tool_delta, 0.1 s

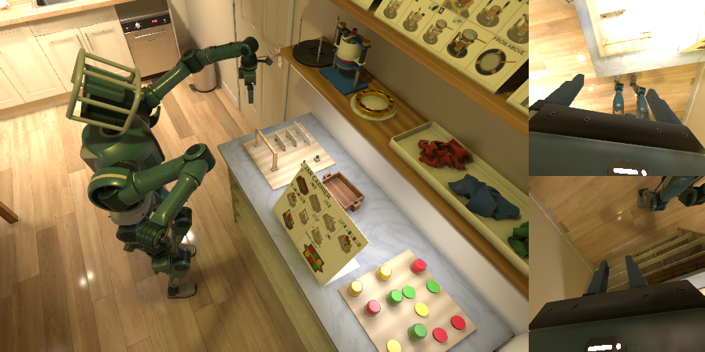R -297 983 399, 0 100 0, -22 0 98, 31. L -52 857 1135, 0 100 0, 9 0 -100, 110. Base. Camera 1274, 1 79 62, 100 -1 0

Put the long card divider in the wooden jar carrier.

R500500500 L500500500 B503492527
